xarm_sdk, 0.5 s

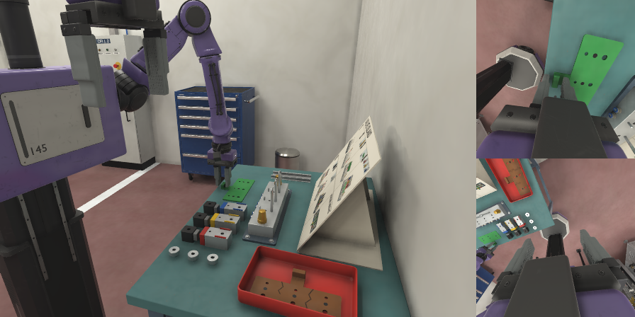R 478 -105 424, 0 0 -100, 0 -100 0, 94. L 276 438 24, 0 0 -100, 98 18 0, 26. Base. Camera 773 -366 468, -44 82 -35, 88 47 -2
right.set_servo_cartesian([478.2, -104.8, 424.5, -180.0, -0.1, -0.1])
right.set_gripper_position(850)
left.set_servo_cartesian([275.7, 438.4, 23.7, -179.9, -0.1, 100.5])
left.set_gripper_position(236)
base.move(0.0, 0.0, 0.0)

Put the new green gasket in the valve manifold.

right.set_servo_cartesian([478.2, -105.2, 424.4, -180.0, -0.1, -0.1])
left.set_servo_cartesian([275.5, 437.6, 16.6, -180.1, -0.1, 100.5])
left.set_gripper_position(1)
base.move(0.2, 0.0, 0.0)
